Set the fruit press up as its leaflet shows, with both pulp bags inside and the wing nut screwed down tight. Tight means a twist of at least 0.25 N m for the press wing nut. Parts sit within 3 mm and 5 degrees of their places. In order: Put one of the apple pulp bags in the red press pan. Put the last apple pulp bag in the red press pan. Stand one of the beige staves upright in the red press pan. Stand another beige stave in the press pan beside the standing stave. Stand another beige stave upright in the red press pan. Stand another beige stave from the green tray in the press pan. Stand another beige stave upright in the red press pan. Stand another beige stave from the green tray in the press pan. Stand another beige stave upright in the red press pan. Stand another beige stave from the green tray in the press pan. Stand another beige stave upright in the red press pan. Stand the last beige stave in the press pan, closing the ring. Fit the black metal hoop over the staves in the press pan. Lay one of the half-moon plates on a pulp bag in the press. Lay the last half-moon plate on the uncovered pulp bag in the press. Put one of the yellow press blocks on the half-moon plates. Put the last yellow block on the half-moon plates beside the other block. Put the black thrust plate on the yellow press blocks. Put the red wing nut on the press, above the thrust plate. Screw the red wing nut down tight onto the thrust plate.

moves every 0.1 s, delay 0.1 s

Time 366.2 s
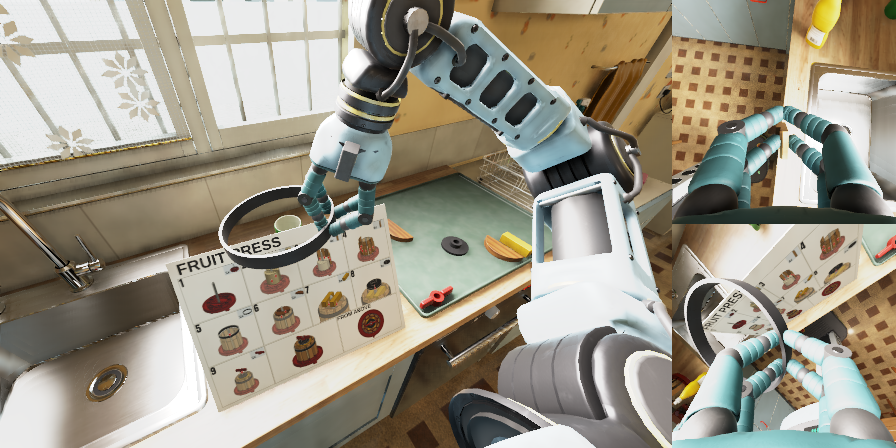C540 R498554321476597506595525480000t519492630i519506630m481509629r481496630e576540326 L388571241457587475445497584000t519504629i519495630m481490631r481510631e387529182 E466540

Ri498470480m498472483r498532474 B507569505
Ri498470480m498472483r498533474 B507570505
Ri498470481m498472484r498533474 B507571505
Ri498470481m498472484r498533474 B507572505
Ri498470481m498472484r498533474 B507572505
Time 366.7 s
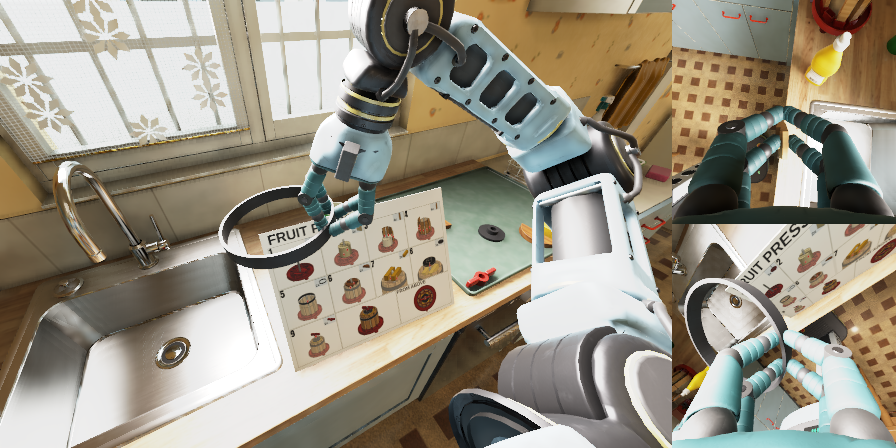C540 R498554321476597506595525480000t519492630i519506630m481509629r481496630e577540326 L388571241457587475445497584000t519504629i519495630m481490631r481510631e387529182 E466540

Ri498470480m498472483r498533474 B507572505
Ri498470480m498472483r498533473 B507572505
Ri498470480m498472483r498533473 B507571505
Ri498470480m498472483r498533473 B507570505
Ri498470480m498472483r498533473 B507569505
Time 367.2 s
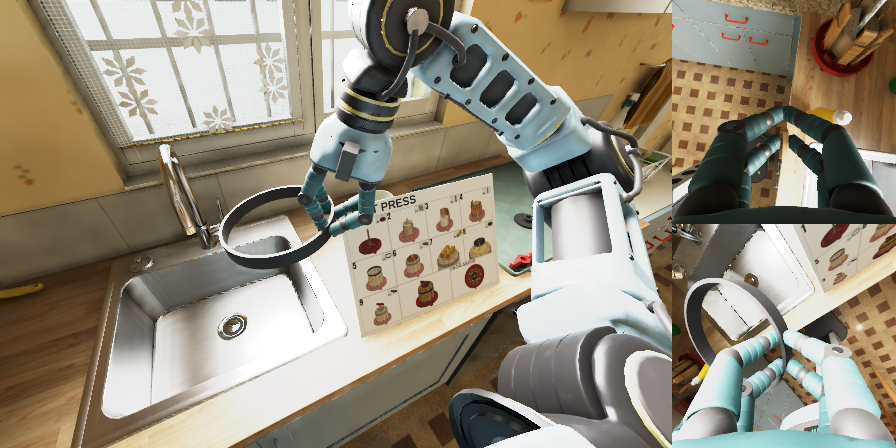C540 R498554321476597506595525480000t519492630i519506630m481509629r481496630e577540326 L389571241457587475445497584000t519504629i519495630m481490631r481510631e388529183 E466540

Ri498470480m498472483r498533473 B507568504
Ri498470480m498472483r498533473 B507566504
Ri498470480m498472483r498533473 B506564504
Ri498470480m498472483r498533473 B506561504
Ri498470480m498472483r498533473 B506558504
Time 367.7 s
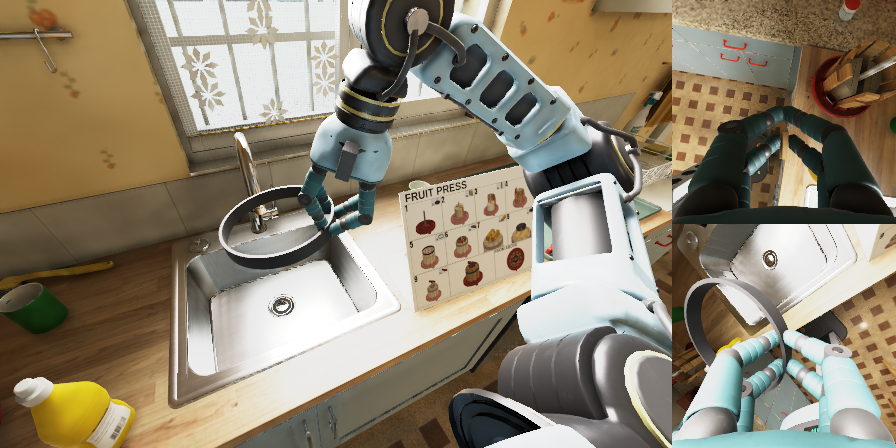C540 R498554321476597506595525480000t519492630i519506630m481509629r481496630e577540326 L389571241457587475445497584000t519504629i519495630m481490631r481510631e388529183 E466540

Ri498470480m498472483r498533473 B506555504
Ri498470480m498472483r498533473 B505552504
Ri498471480m498472483r498533473 B505549503
Ri498471481m498472483r498533473 B505546503
Ri498471481m498472483r498533473 B504542503
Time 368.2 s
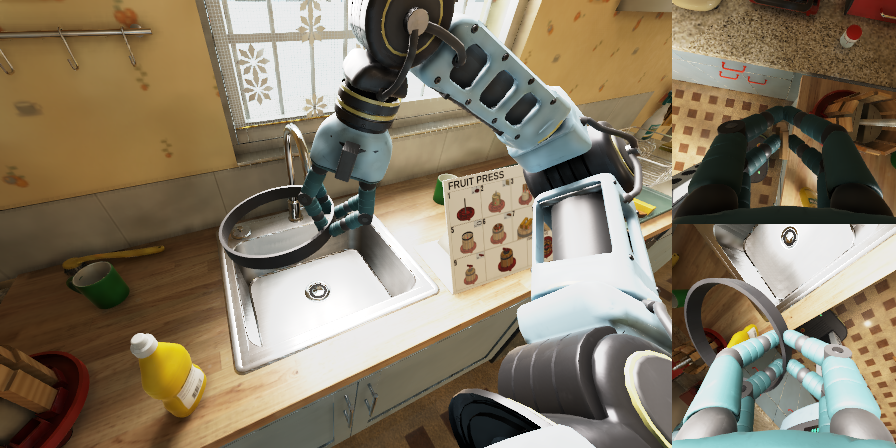C540 R498554321476597506595525480000t519492630i519506630m481509629r481496630e577540326 L389571241457587475445497584000t519504629i519495630m481490631r481510631e388529183 E466540

Ri498471481m498472483r498533473 B503537503
Ri498471481m498472483r498533473 B503533502
Ri498471481m498472483r498533473 B503529502
Ri498471481m498472483r498533473 B503524502
Ri498471481m498473483r498533473 B502519501
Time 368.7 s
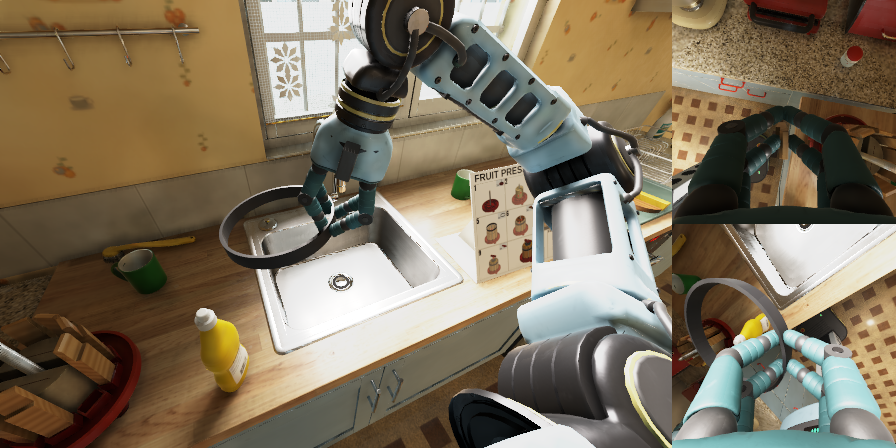C540 R498554321476597506595525480000t519492630i519506630m481509629r481496630e577540327 L389571241457587475445497584000t519504629i519495630m481490631r481510631e388529183 E466540

Ri498471481m498473483r498533473 B502515501
Rt501523485i498471481m498473484r498533473 B501511501
Ri498471481m498473484r498533473
Ri498471481m498473484r498533473
Ri498471481m498473484r498533473
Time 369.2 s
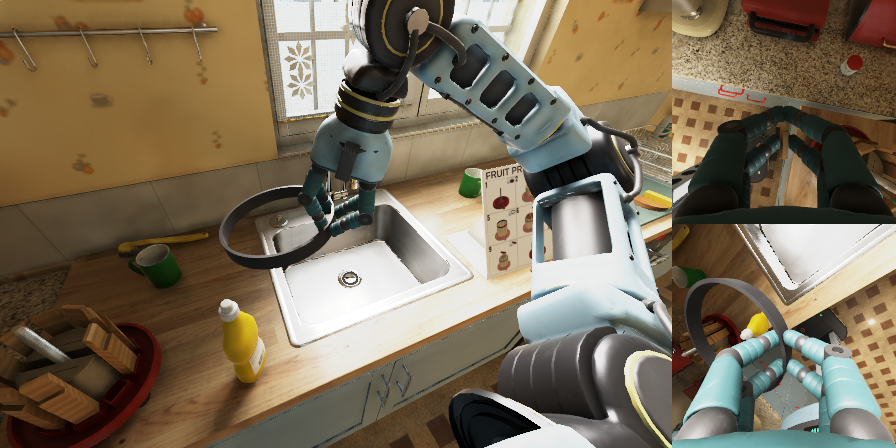C540 R498554321476597506595525480000t519492630i519506630m481509629r481496630e577540327 L389571241457587475445497584000t519504629i519495630m481490631r481510631e388529183 E466540

Ri498471482m498473484r498533473
Ri498471482m498473484r498533473
Ri498471482m498473484r498533473
Ri498471481m498473484r498533473
Ri498471481m498473484r498533472
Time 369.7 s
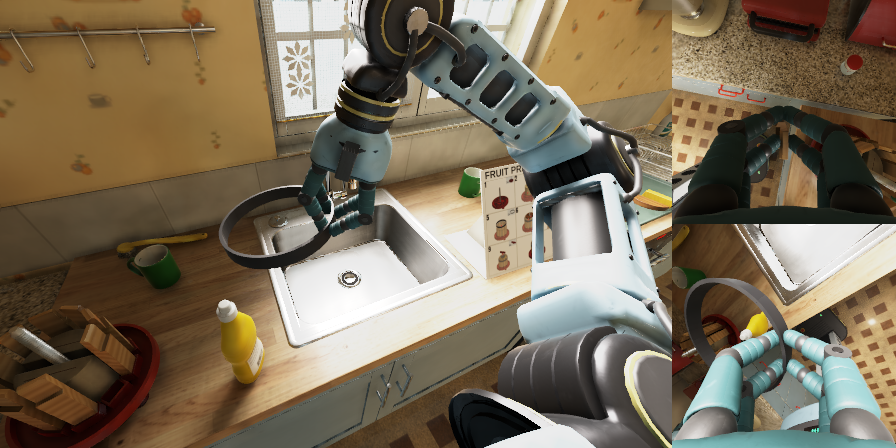C540 R498554321476597506595525480000t519492630i519506630m481509629r481496630e576540326 L388571241457587475445497584000t519504629i519495630m481490631r481510631e387529182 E466540

Ri498471481m498473484r498533472
Ri498471481m498473484r498533472
Ri498471481m498473484r498533472
Ri498471481m498473484r498533472
Ri498471481m498473484r498533472
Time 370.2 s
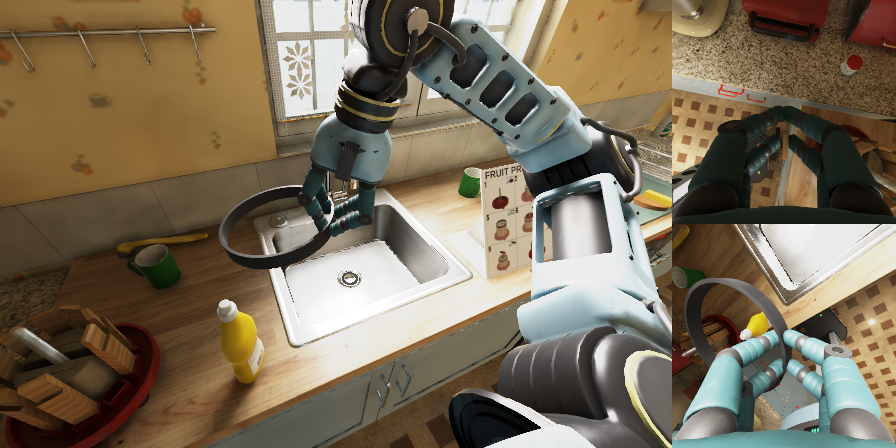C540 R498554321476597506595525480000t519492630i519506630m481509629r481496630e576540326 L388571241457587475445497584000t519504629i519495630m481490631r481510631e387529182 E466540

Ri498471481m498473484r498533472
Ri498471481m498473484r498533472 E502500
Ri498471481m498473484r498533472 E518506
Ri498471481m498473484r498533472 E548516
Ri498471481m498473484r498533472 E583528
Ri498471482m498473484r498533472 E610537
Ri498471482m498473484r498533472 E620541
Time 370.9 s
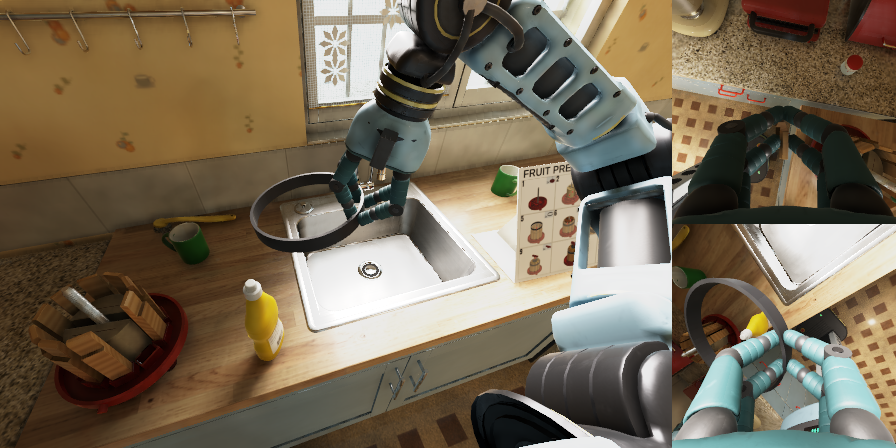C543 R512553321477597509591525465000t519492630i519506630m481509629r481496630e591539314 L392570259454587482459497591000t519504629i519495630m481490631r481510631e381528201 E475543

Ri498471482m498473484r498533472 E612538
Ri498471482m498473484r498533472 E585529
Ri498471482m498473484r498533472
Ri498471482m498473484r498533472
Ri498471482m498473485r498533472
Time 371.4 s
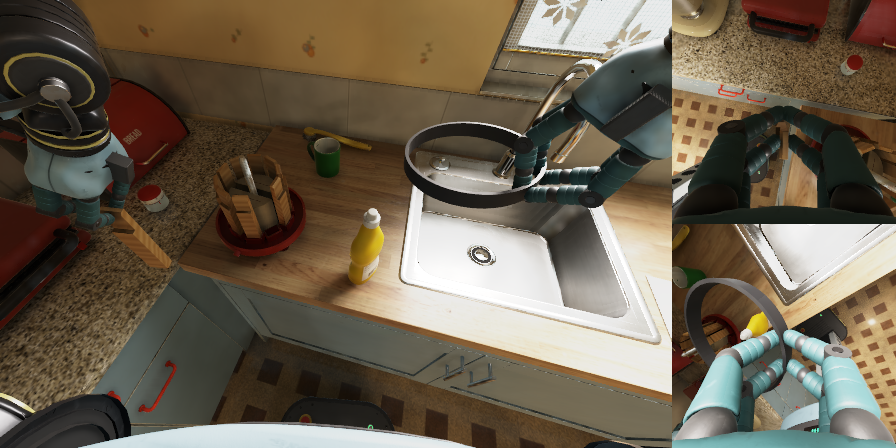C553 R556550305485597520561525425000t519492630i519506630m481509629r481496630e620536259 L421567312451587508510497599000t519504629i519495630m481490631r481510631e383524267 E505553

Ri498471482m498473485r498533472
Ri498471482m498473484r498533472
Ri498471482m498473484r498533472
Ri498471482m498473484r498533472
Ri498471482m498473484r498533472 L500497499500499500500
Ri498471482m498473484r498533472 L500490499500498499500e503492498
Ri498471482m498473484r498533472 L501478499500494499500e507481496
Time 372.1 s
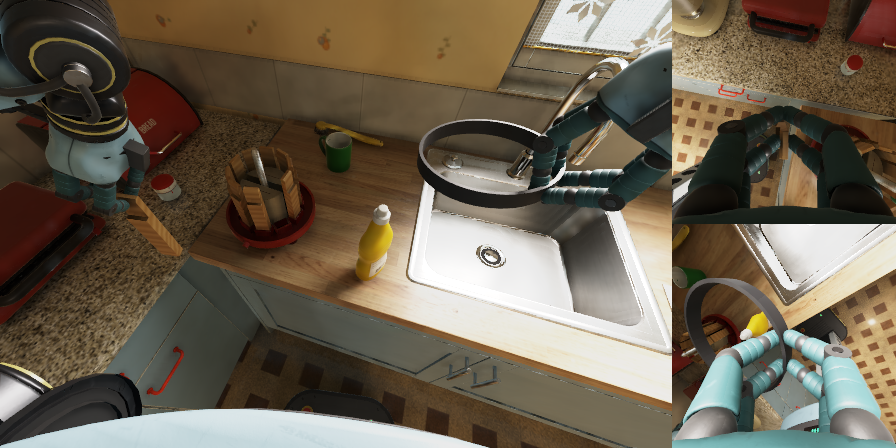C553 R558550303485597520559525423000t519492630i519506630m481509629r481496630e621536256 L423566314451587509512497599000t519504629i519495630m481490631r481510631e384524270 E507553

Ri498471482m498473484r498533472 L503461501500489498500e515466493
Ri498471482m498473484r498533472 L512452508500484497500e527456500
Ri498471482m498473484r498533472 L530457523500479497500e544453518
Ri498471482m498473484r498533472 L549470537500477497500
Ri498471482m498473484r498533472 L563485548500476498500
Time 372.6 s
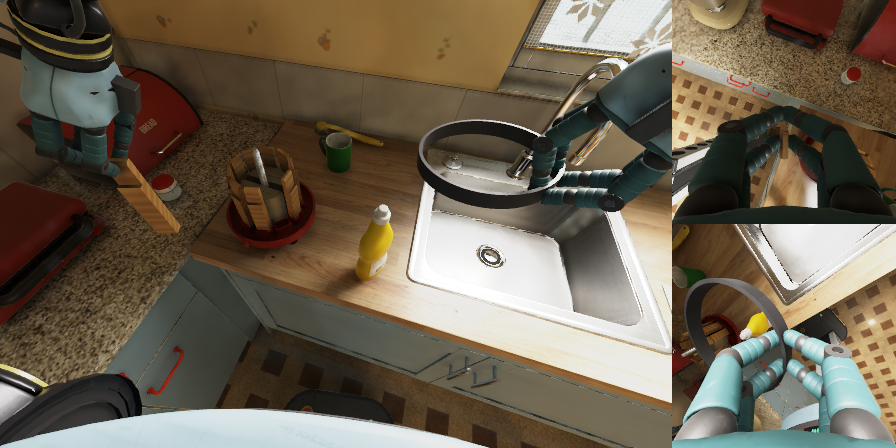C553 R558550303485597520559525423000t519492630i519506630m481509629r481496630e621536257 L428552318453588499493498600000t519504629i519495630m481490631r481510631e391512271 E507553

Ri498471482m498473484r498533472 L570494553501477498500e582475550
Ri498471482m498473484r498533472 L572499554501477499500e587488549
Ri498471482m498473484r498533472 L568505551501477499500e585502546
Ri498471482m498473484r498533471 L558518543501478499500
Ri498471482m498473484r498534471 L543532532501480499500
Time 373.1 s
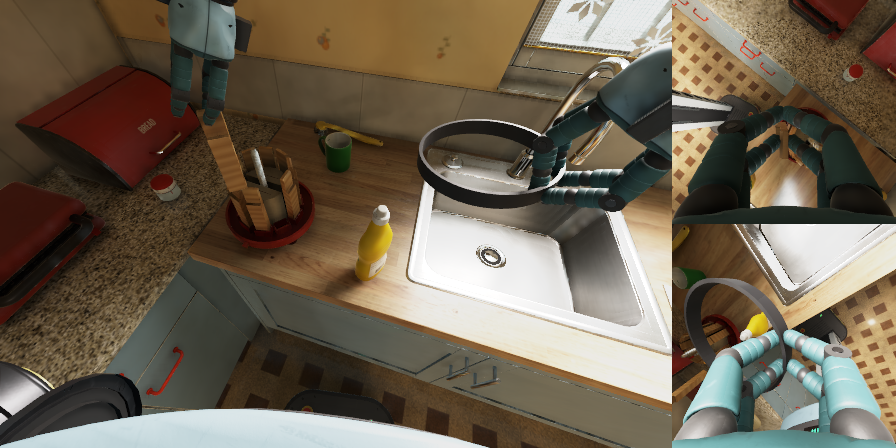C553 R558550303485597520559525423000t519492630i519506630m481509629r481496630e621535256 L451549337456589484464499593000t519504629i519495630m481490631r481510631e422502289 E507553

Ri498471483m498473485r498533472 L525546519501486500500
Ri498471482m498473484r498533472 L510554509
Ri498471482m498473484r498533472 L501558502
Ri498471482m498473485r498533472 L498559499
Ri498471482m498473485r498533472 L498559498
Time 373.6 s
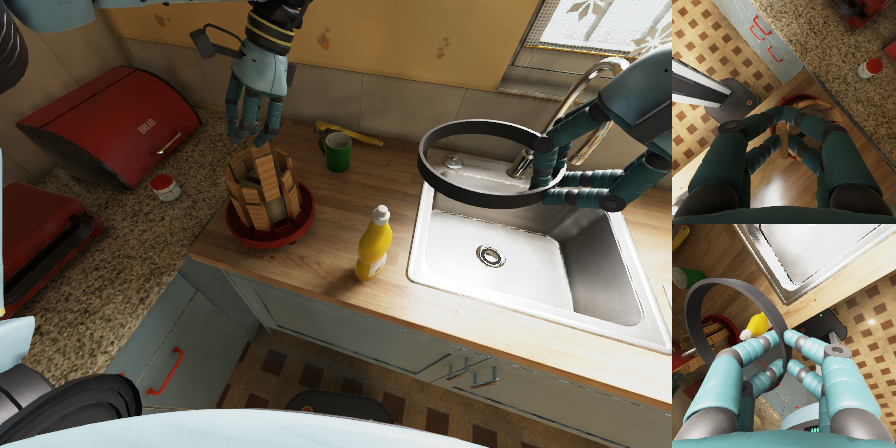C554 R558550303485597520559525423000t519492630i519506630m481509629r481496630e620535256 L463566345460588477448498585000t519504629i519495630m481490631r481510631e435510299 E507553

Ri498471482m498473485r498533472 L499555499
Ri498471482m498473485r498533472 L499545499
Ri498471482m498473485r498533472 L499532499
Ri498471482m498473485r498533472 L499518498
Ri498471482m498473484r498533471
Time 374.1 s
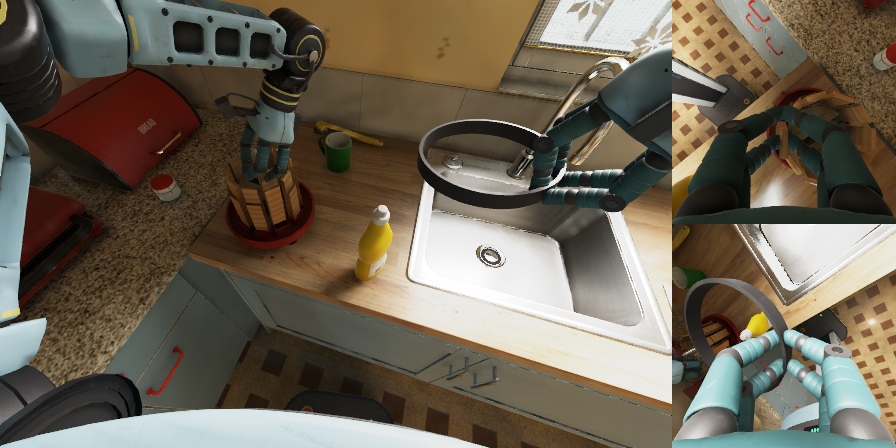C554 R558550303485597520559525423000t519492630i519506630m481510629r481496630e621535256 L463587345460589477448498585000t519504629i519495630m481490631r481510631e434517304 E507553

Ri498471482m498473484r498533471
Ri498471482m498473484r498533471
Ri498471482m498473485r498533472
Ri498471482m498473485r498533472
Ri498471482m498473485r498533472
Ri498471482m498473484r498533471
Ri498471482m498473484r498533471 L498500500500500499500
Ri498471482m498473484r498533471 L497500502499499497500
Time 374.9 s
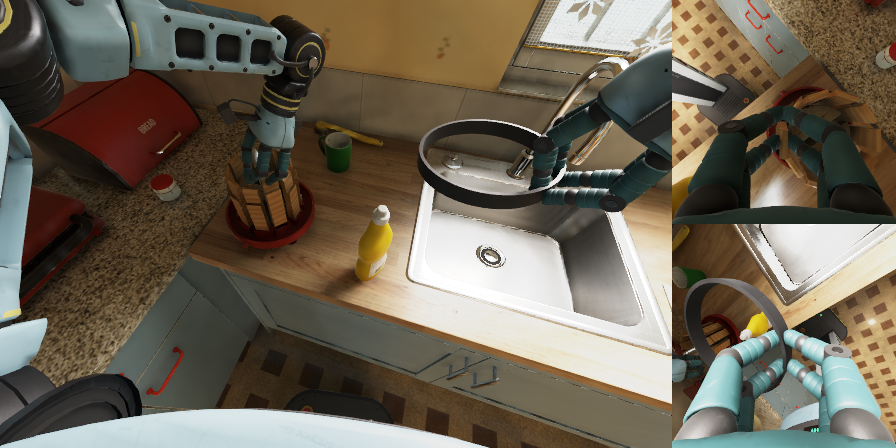C553 R558550303485597520559525423000t519492630i519506630m481510629r481496630e621535256 L463588345460589477448498585000t519504629i519495630m481490631r481510631e434518304 E507553

Ri498471482m498473485r498533472 L497502503
Ri498471482m498473484r498533471 L498504502
Ri498471482m498473484r498533471 L499506500
Ri498471482m498473484r498533471 L499507499
Ri498471482m498473484r498533471 L499507498
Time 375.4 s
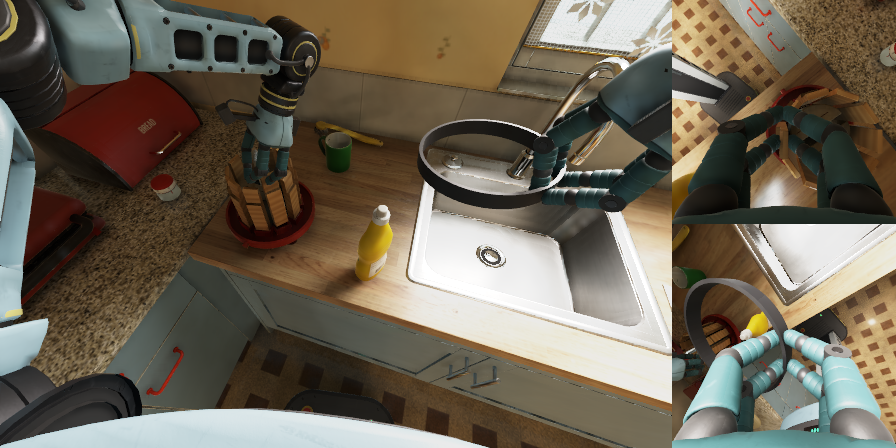C553 R558550303485597520559525423000t519492630i519506630m481510629r481496630e621535256 L462590347462590476447501585000t519504629i519495630m481490631r481510631e433519305 E507553

Ri498471482m498473484r498533471 L499507498
Rt501524484i498471482m498473484r498533471 L499507499
Ri498471482m498473484r498533471 L499508499
Ri498471482m498473484r498533471 L499507499e499508504
Ri498471483m498473485r498533472 L499507499e498509504
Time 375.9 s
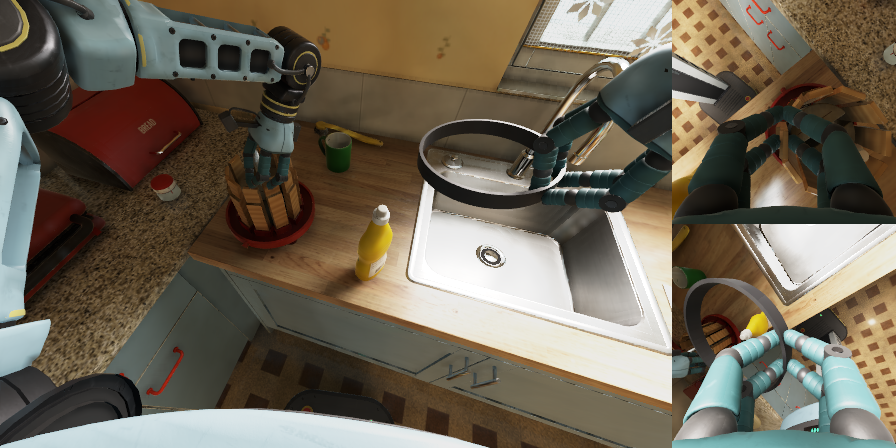C553 R558550303485597520559525423000t519492630i519506630m481510629r481496630e621535256 L462593347462589476447501585000t519504629i519495630m481490631r481510631e433521305 E507553

Ri498471482m498473484r498533471 L499507498e498509504
Ri498471482m498473484r498533471 L499508498e499508503
Ri498471482m498473485r498533472 L499507498e499508503
Ri498471482m498473485r498533472 L499506499e499508503
Ri498471482m498473484r498533471 L499504499
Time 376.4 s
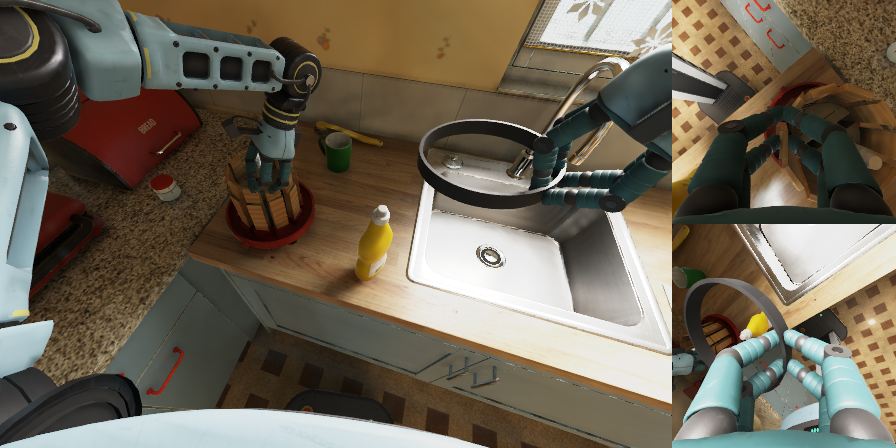C553 R558550303485597520559525423000t519492630i519506630m481510629r481496630e621536256 L462596346462589476447500585000t519504629i519495630m481490631r481510631e432523306 E507553

Ri498471482m498473484r498534471
Ri498471482m498473484r498533471
Ri498471482m498473485r498533472
Ri498471482m498473485r498533472
Ri498471482m498473484r498533471 L499500499
Ri498471482m498473484r498534471
Ri498471482m498473484r498533471
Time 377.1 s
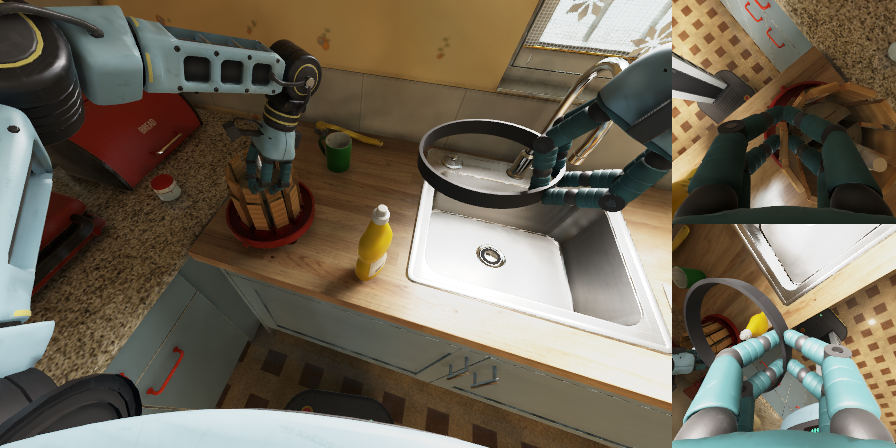C553 R558550303485597520559525423000t519492630i519506630m481510629r481496630e621536256 L463596347463590476447500585000t519504629i519495630m481490631r481510631e432524307 E507553

Ri498471482m498473484r498533471
Ri498471482m498473484r498533471
Ri498471482m498473485r498533471
R498499499i498471482m498473485r498533471
R493501503i498471482m498473484r498533471 Lt500488492i500522485m500526484r500474484
R486505508501501501500i498471482m498473484r498533471 L499499499t500503499i500502497m500507496r500493496
R472511519502501501500i498471482m498473485r498533471 Lt500514502i500488501m500492500r500508500
R458518528502501502500i498471482m498473485r498533471 L498498499t500514502i500486502m500490500r500510500
R446523537503502502500i498471482m498473485r498533471 L498492499m500489501r500510501
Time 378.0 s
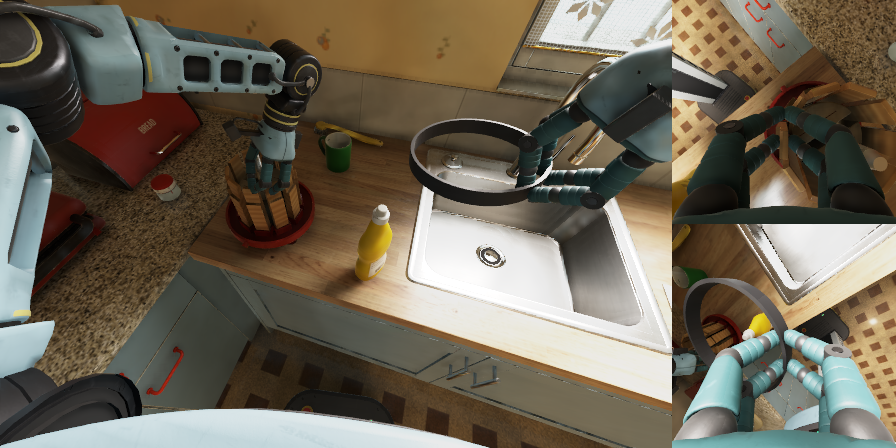C553 R555551306485597520558525423000t519492630i519506630m481510629r481496630e619535259 L463596347462590476447500585000t519509629i519493629m481489631r481512630e432524307 E507553

R437526541503503503500i498471482m498473485r498533471 L498484498t500506501i500493501m500494501r500506501
R431526542504503503500i498471482m498473484r498533471 L496470492501500498500m500498500r500502500
R427525540505503503500i498471482m498473485r498533472e451497549 L493457483503500495500t499500500
R423522536505502503500i498471482m498473484r498533471e445496546 L487448467506500490500m500501500r500499500
R421519532505502503500i498471482m498473485r498533472 L480445452510500485500t500499500
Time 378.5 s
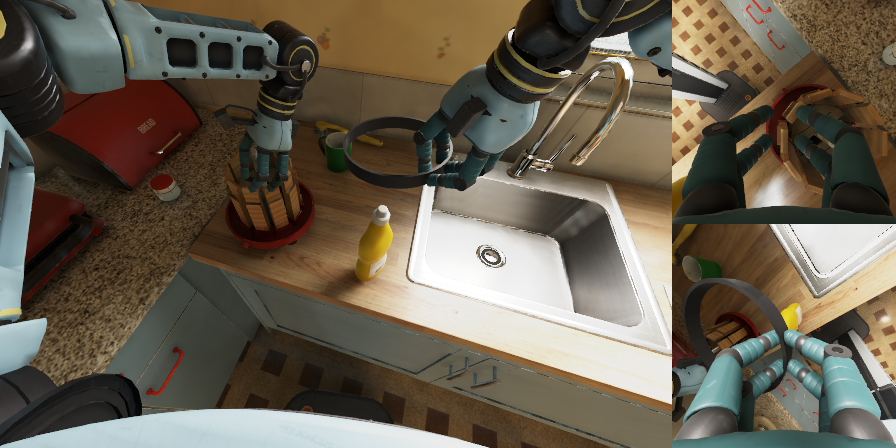C554 R531561321484596523555528421000t519492630i519506630m481510629r481496630e605534278 L462589345464590477447500585023t519520631i519481631m481480631r481520631e428520304 E507553

R419516530505502503500i498471482m498473484r498533471 L476444440512500481500
R418515529505503503500i498471482m498473485r498533472 L474445436512500480500
R418515529505503504500i498471482m498473485r498533472 L477449438511500480500
R419516529505503504500i498471482m498473485r498533472 L480455445509500482500
R421516529504503504500i498471482m498473484r498533471 L486465457507500486500
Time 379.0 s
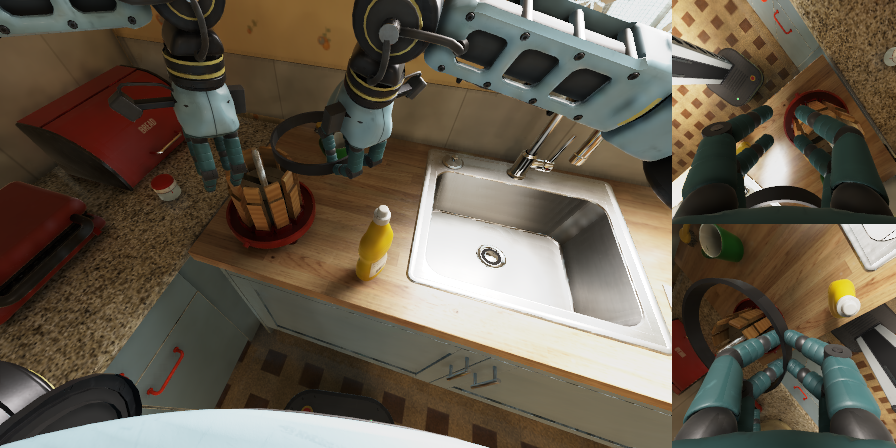C553 R500569335482595527552532421000t519492630i519506630m481510630r481496630e580533293 L454567325487599493447499585023t519519631i519481631m481481631r481519631e400513283 E507553

R426517528504503504500i498471482m498473484r498533471 L490476470504500491500
R439521523i498471482m498473485r498533472 L495486482502500495500
R455527517504501503500i498471482m498473485r498533472
R474533509i498471482m498473485r498533472
R487536504i498471482m498473485r498533472
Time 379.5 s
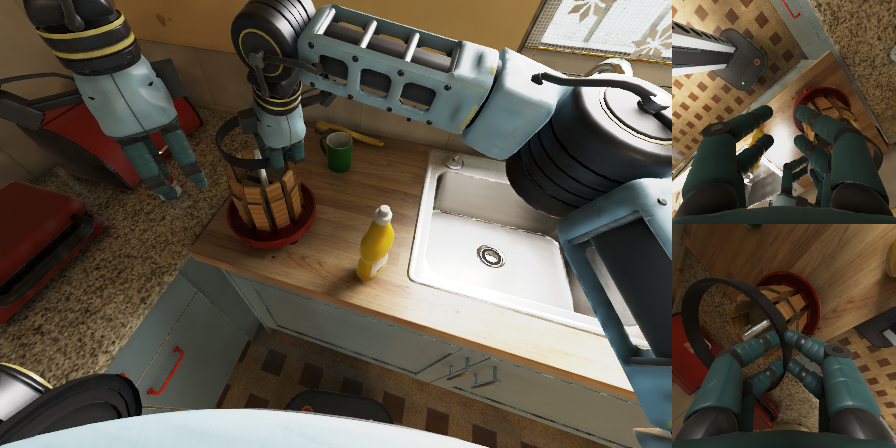C553 R473577346480593530548536420000t519492629i519507630m481510630r481496630e553537297 L451558314500600500447500585023t519519631i519481631m481481631r481519631e389518272 E507553

R496534501i498471482m498473485r498533472 L502499497
R499529499i498471482m498473485r498533472
R500518498i498471482m498473485r498533472
R501509498i498471482m498473485r498533472
Ri498471482m498473485r498533472
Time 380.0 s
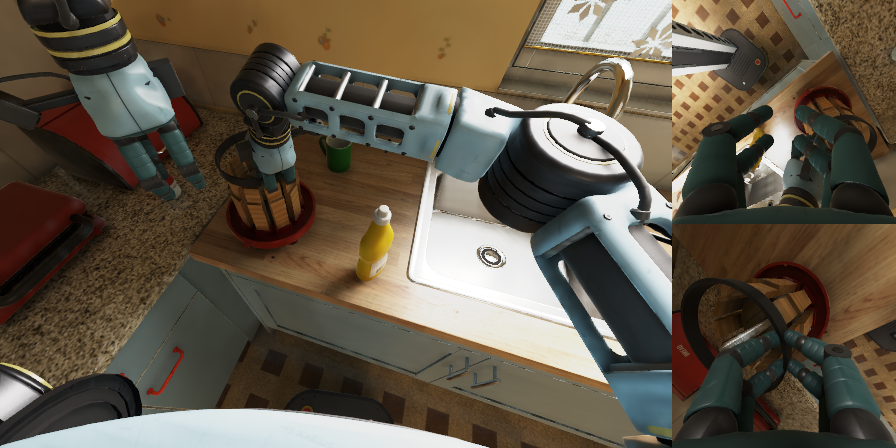C553 R469590347480593532548538421000t519492629i519507630m481510630r481496630e550543297 L450558313500600500447500585023t519519631i519481631m481481631r481519631e388519272 E507553

Ri498471482m498473485r498533472
Ri498471482m498473485r498533472
Ri498471482m498473485r498533472
Ri498471482m498473485r498533472
Ri498471482m498473485r498533472
Ri498471482m498473485r498533472
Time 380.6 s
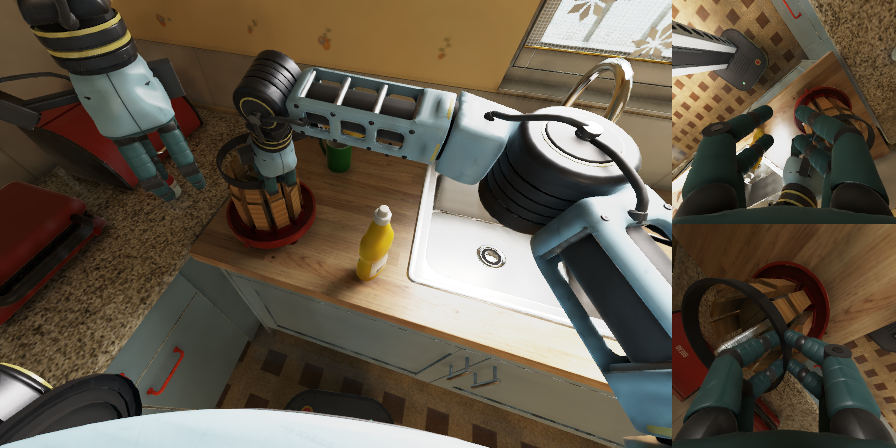C553 R469591347479593532548538421000t519492629i519507630m481510630r481496630e550543297 L450558313500600500447500585023t519519631i519481631m481481631r481519631e388519272 E507553

Ri498471482m498473485r498533472
R502498498i498471482m498473485r498533472 L503499498
Ri498471482m498473485r498533472
Ri498471482m498473485r498533472 L503499498
R502498498i498471482m498473485r498533472
Ri498471482m498473485r498533472
